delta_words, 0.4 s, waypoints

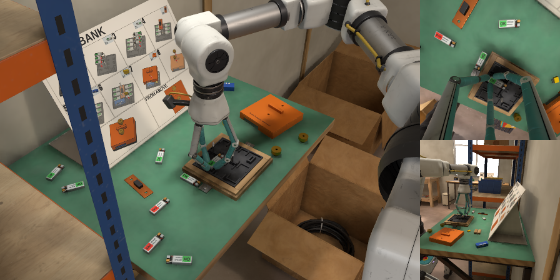R -6 695 702, 0 100 0, 62 0 79, 11, tips 0 -7 199, 12 8 199, -13 8 199. Camera 1582, 0 66 75, 100 1 0

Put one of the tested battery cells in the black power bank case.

R down 4 near 1 close 11t500505498i484495494m516495495
